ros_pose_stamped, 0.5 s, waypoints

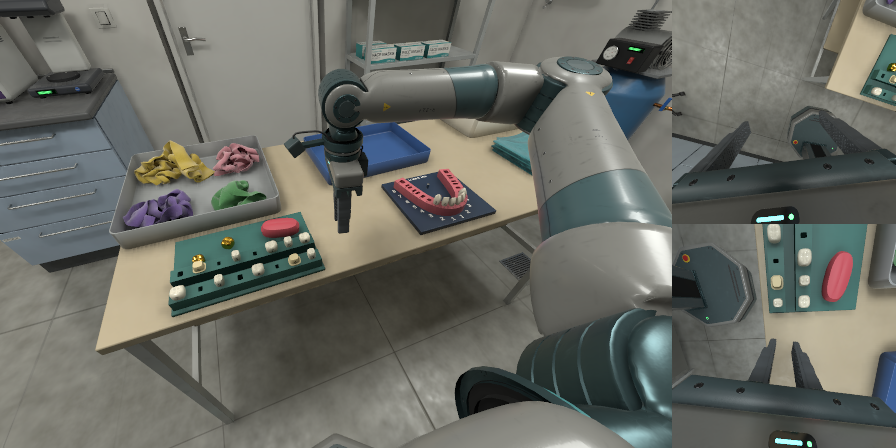R 505 -249 111, 0 -1 -100, 95 -30 1, 29. L 441 422 264, 0 0 -100, 33 -94 0, 128. Base. Head -28 44. Camera 127 -37 519, 64 -33 -69, -46 -89 0
right_pose: {position: {x: 0.5050, y: -0.2492, z: 0.1106}, orientation: {x: 0.805, y: 0.593, z: -0.002, w: 0.005}}
right_gripper: {position: 0.0293}
left_pose: {position: {x: 0.4406, y: 0.4220, z: 0.2639}, orientation: {x: -0.986, y: -0.168, z: 0.002, w: 0.001}}
left_gripper: {position: 0.1280}
base: {forward: 0.0000, left: 0.0000, turn_left: 0.000}
head: {pan: -0.481, tilt: 0.764}

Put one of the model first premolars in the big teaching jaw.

right_pose: {position: {x: 0.5021, y: -0.1722, z: 0.0926}, orientation: {x: 0.748, y: 0.664, z: 0.001, w: 0.001}}
left_pose: {position: {x: 0.4405, y: 0.4226, z: 0.2637}, orientation: {x: -0.986, y: -0.168, z: 0.002, w: 0.000}}
head: {pan: -0.480, tilt: 0.763}
